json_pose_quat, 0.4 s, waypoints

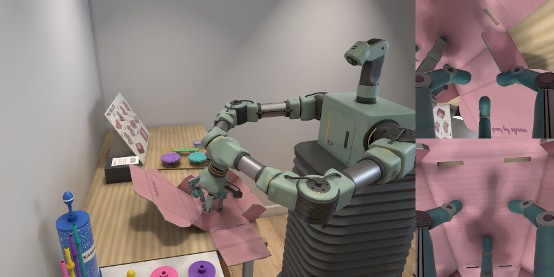R 537 -55 18, -1 0 -100, -91 42 1, 78, tips 0 -46 146, 41 24 147, -38 28 147. L 598 58 93, 24 -32 -92, 17 94 -28, 42, tips 0 27 131, 26 -15 133, -26 -15 132. Base. Camera 726 923 677, -15 -91 -38, -99 17 -1
{"right": {"position": [0.537, -0.055, 0.018], "rotation": [0.003, 0.538, -0.843, -0.004], "gripper": 0.078, "thumb": [0.000, -0.046, 0.146], "index": [0.041, 0.024, 0.147], "middle": [-0.038, 0.028, 0.147]}, "left": {"position": [0.598, 0.058, 0.093], "rotation": [0.134, 0.064, 0.977, -0.154], "gripper": 0.042, "thumb": [0.000, 0.027, 0.131], "index": [0.026, -0.015, 0.133], "middle": [-0.026, -0.015, 0.132]}, "base": [0.000, 0.000, 0.000]}

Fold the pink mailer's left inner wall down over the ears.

{"right": {"position": [0.538, -0.057, 0.007], "rotation": [0.001, 0.538, -0.843, 0.001], "gripper": 0.075, "thumb": [0.000, -0.046, 0.147], "index": [0.040, 0.020, 0.148], "middle": [-0.040, 0.023, 0.148]}, "left": {"position": [0.548, 0.055, 0.072], "rotation": [0.126, 0.141, 0.971, -0.148], "gripper": 0.044, "thumb": [0.000, 0.032, 0.134]}}
